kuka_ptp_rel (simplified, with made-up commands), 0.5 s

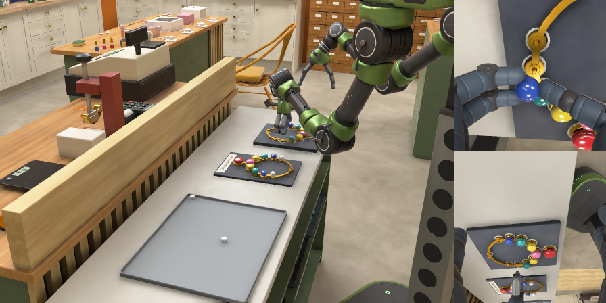R joints 9 42 77 35 -93 153, 700 -231 992, -14 22 -97, -84 -54 0, 126, tips 0 -75 146, 12 74 147, -12 74 147. L joints -11 19 96 27 -91 133, 583 78 874, -3 7 -100, 44 -90 -8, 11, tips 0 15 129, 12 -13 130, -12 -13 131. Torso joints 595. Base. Camera -712 1380 1608, 72 -57 -41, -62 -79 0

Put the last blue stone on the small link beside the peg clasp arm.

L: PTP_REL {A1 -0.36, A2 -0.31, A3 -2.41, A4 -0.13, A5 2.57, A6 -0.95}
L: GRIP(7.1)
